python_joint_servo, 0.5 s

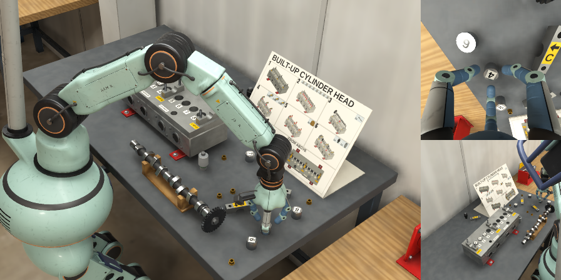R joints 56 45 83 10 47 -102, 306 -486 858, 0 0 -100, 76 65 0, 46, tips 0 -31 146, 27 16 146, -26 16 147. Torso joints 265. Base. Camera -476 -1208 1988, 49 61 -62, 79 -62 1
arm.servo_j([0.973, 0.791, 1.455, 0.170, 0.814, -1.787])
arm.gripper.move(0.046)
arm.move_thumb(0.000, -0.031, 0.146)
arm.move_index(0.027, 0.016, 0.146)
arm.move_middle(-0.026, 0.016, 0.147)
torso.move(0.265)
base.move(0.000, 0.000, 0.000)

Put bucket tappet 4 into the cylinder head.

arm.servo_j([0.971, 0.805, 1.458, 0.172, 0.796, -1.788])
arm.gripper.move(0.038)
arm.move_thumb(0.000, -0.026, 0.146)
arm.move_index(0.023, 0.014, 0.146)
arm.move_middle(-0.022, 0.013, 0.147)
